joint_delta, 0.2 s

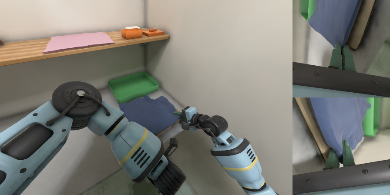R joints 37 26 -13 113 -140 57 -100, 566 -194 850, 72 46 -52, 44 28 85, 8. L joints 117 -12 -124 110 -131 109 66, 423 -4 856, 79 32 -53, -45 -29 -84, 4. Torso joints 412. Base. Head -3 42. Camera 195 -4 1325, 74 -4 -67, -5 -100 0

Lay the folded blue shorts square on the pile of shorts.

R498502501502500504502496 L499496498500498504505496 B500500500 E499500
